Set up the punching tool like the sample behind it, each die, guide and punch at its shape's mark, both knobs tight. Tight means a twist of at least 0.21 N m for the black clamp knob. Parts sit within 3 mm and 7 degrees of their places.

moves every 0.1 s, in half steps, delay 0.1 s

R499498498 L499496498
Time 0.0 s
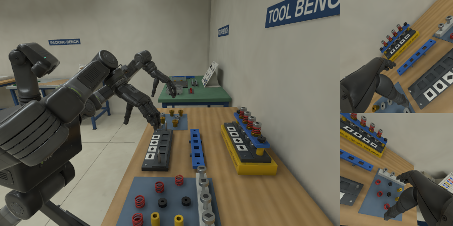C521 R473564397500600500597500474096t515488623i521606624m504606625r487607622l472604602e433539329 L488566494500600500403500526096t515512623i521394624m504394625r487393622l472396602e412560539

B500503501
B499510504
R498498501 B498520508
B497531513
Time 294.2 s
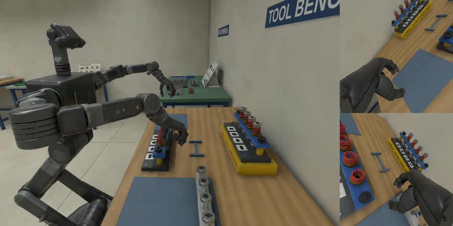C521 R503595409501600501587499550046t515516624i523577626m507577626r490540566l478539560e419544352 L492585569501600500407501537050t515486624i524420625m506420625r490460566l479461560e399546609

R559516399e506520503
R561510401
R558512403
R556514406
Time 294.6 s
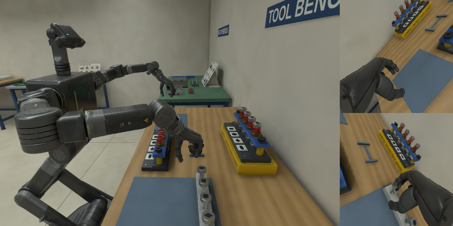C521 R515599390500600501587499550046t515516624i523577626m507577626r490540566l478539560e422549353 L492586569501600500407501537050t515486624i524420625m506420625r490460566l479461560e399546609

R546512419
R534514439
R519512463
R508506483
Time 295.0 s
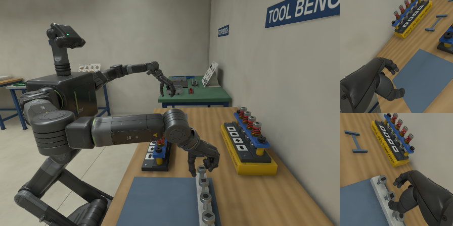C521 R523602377500600501587499550046t515516624i523577626m507577626r490540566l478539560e427552357 L492586569501600500407501537050t515486624i524420625m506420625r490460566l479461560e399546609

hold
hold
hold
R500508500
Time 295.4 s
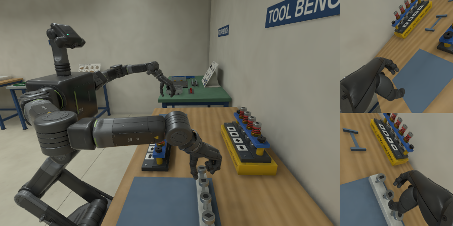C521 R523602376501600501587499550046t515516624i523577626m507577626r490540566l478539560e427552358 L492586569501600500407501537050t515486624i524420625m506420625r490460566l479461560e399546609

R502518500
R500530500500500502500
R498532498
R498530498
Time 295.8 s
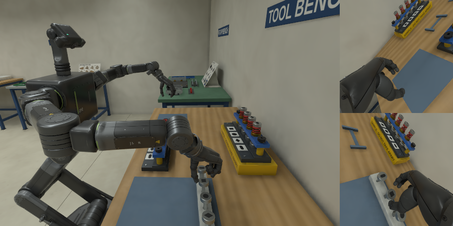C521 R524607377500600501587500550046t515516624i523577626m507577626r490540566l478539560e428555359 L492586569501600500407501537050t515486624i524420625m506420625r490460566l479461560e399546609

R498524498
R498516498e502500502
R498508498
hold
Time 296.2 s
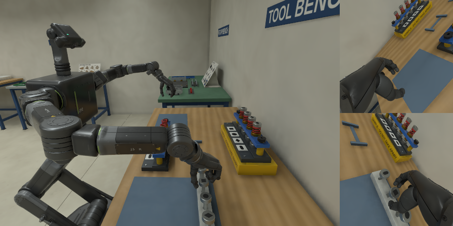C521 R524611376500600501587500550046t515516624i523577626m507577626r490540566l478539560e428556359 L492586569501600500407501537050t515486624i524420625m506420625r490460566l479461560e399546609

R498500500
hold
Rt500506500i500494500m499494500
Rt500511500i500488500m499488500
Rt500512500i500487500m500487500
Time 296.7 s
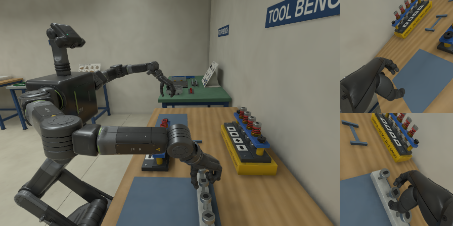C521 R524611376500600501587500550039t515520624i523574626m506574626r490540566l478539560e428556359 L492586569501600500407501537050t515486624i524420625m506420625r490460566l479461560e399546609

Rt500510500i500493499m500494499
Rt500503499
Rt502515496i499491497m500494497r500500498l501500498
Rt503525492i498486496m500488496r500500497
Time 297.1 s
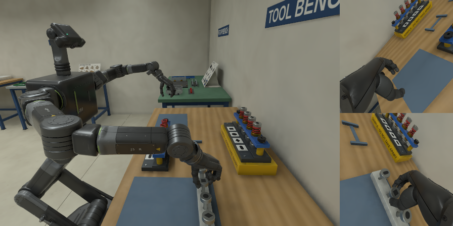C521 R524611376500600501587500550028t515524625i524567626m506567625r490540566l478539559e428556359 L492586569501600500407501537050t515486624i524420625m506420625r490460566l479461560e399546609

Rt503528490i498485495m499487495r500500497l501500497
Rt503529490i498483495m499486495r500500497
Rt503528490r500500497l501500498
R498496500r500500497l500500498
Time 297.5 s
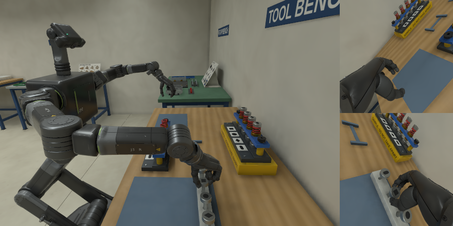C521 R524611376500600501587500550025t515526624i524566626m506566625r490540561l479539556e428556359 L492586569501600500407501537050t515486624i524420625m506420625r490460566l479461560e399546609

R498494500r500500497l500500498
R498480500
R498458498r500501498l500501498
R498432498
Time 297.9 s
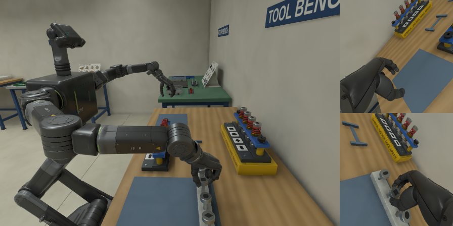C521 R524608376500600501587500550025t515526624i525566626m506566625r490540558l479540553e428554359 L492586569501600500407501537050t515486624i524420625m506420625r490460566l479461560e399546609

R498412498
R498410500r499501499l500501498
R500420500
R498448500
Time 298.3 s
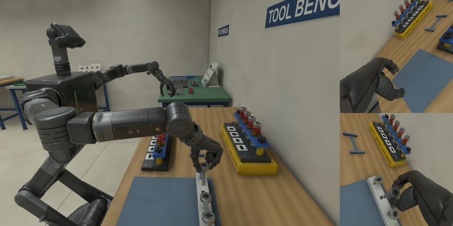C521 R524592376500600501587500550025t515526624i525566626m506566625r490541557l478541551e428548359 L492586569501600500407501537050t515486624i524420625m506420625r490460566l479461560e399546609

R498474500r500501499
R498492500
hold
hold
R489492526e489492493
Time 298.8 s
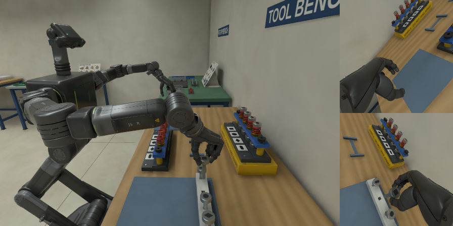C521 R524589376500600501587500550025t515526624i525566626m506566625r490542556l478541551e428547359 L492586569501600500407501537050t515486624i524420625m506420625r490460566l479461560e399546609

R479488557e487484490
R470484589e482478488
R463482604
R461482614
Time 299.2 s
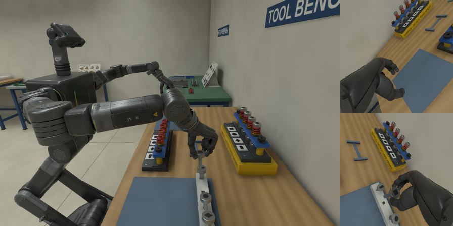C521 R520587389500600500587500550025t515526624i525566626m506566625r490542556l478541551e425543357 L492586569501600500407501537050t515486624i524420625m506420625r490460566l479461560e399546609

R461480616
R463480616
R463482614e517472518
R463480614e522468527
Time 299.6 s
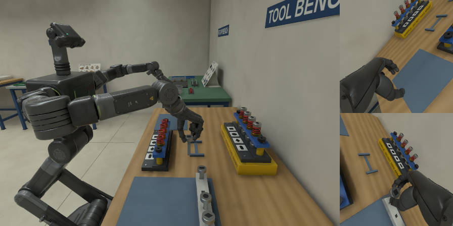C521 R513584412500600500587500550025t515526624i525566626m506566625r490542556l478541551e427539359 L492586569501600500407501537050t515486624i524420625m506420625r490460566l479461560e399546609

R463480614500500502500e527468535
R461480614e529474538
R461482614e532474544
R459484614e533476548
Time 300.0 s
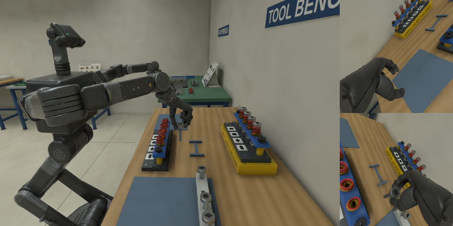C521 R506581435499600500587501550025t515526624i525566626m506566625r490542556l478541551e433534367 L492586569501600500407501537050t515486624i524420625m506420625r490460566l479461560e399547609

R459480614502500500500t504528490i497483494r500501499e534470556
R459484614e535470564
R461480612
R459480614
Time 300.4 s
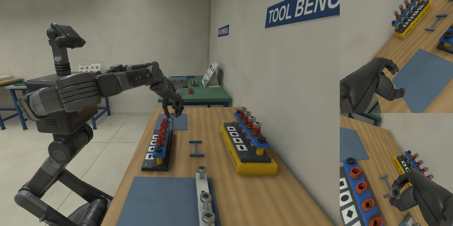C521 R498578458499600501587501549025t515526624i525566626m506566625r490543556l478541551e440528379 L492586569501600500407501537050t515486624i524420625m506420625r490460566l479461560e399546609

R461482612
R464486606e528476585
R467494597e521476582
R475508568e516490562
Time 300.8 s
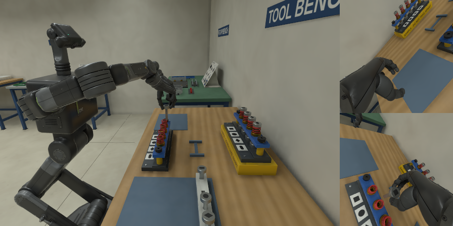C521 R491576481499600501587501549025t516526624i525566626m506565625r490543556l478541551e445523395 L492586569501600500407501537050t515486624i524420625m506420625r490460566l479461560e399546609

R485520536
R493518511
hold
hold
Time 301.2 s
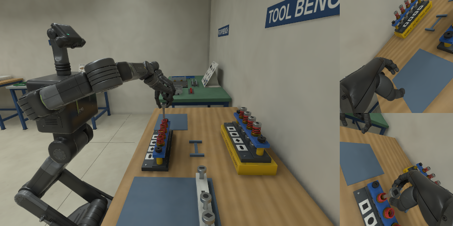C521 R488579488499600501587501549025t516526624i525566626m506565625r490543556l478541551e447524399 L492586569501600500407501537050t515486624i524420625m506420625r490460566l479461560e399546609

hold
hold
hold
R499502496
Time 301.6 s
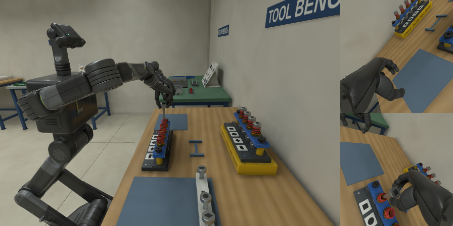C521 R488579488499600501587501549025t516526624i525566626m506565625r490543556l478541551e447524399 L492586569501600500407501537050t515486624i524420625m506420625r490460566l479461560e399546609

R499508496500500498500
R499518496
R498522498
R498524498
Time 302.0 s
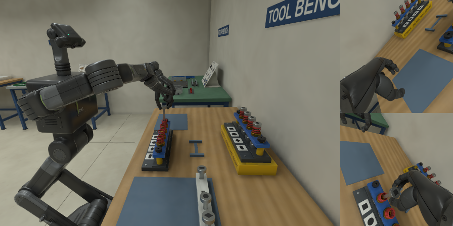C521 R489582488500600501587500549025t516526624i525566626m506565625r490543556l478541551e447526399 L492586569501600500407501537050t515486624i524420625m506420625r490460566l479461560e399546609

R496520499
R496514499
R498508498
R498506498
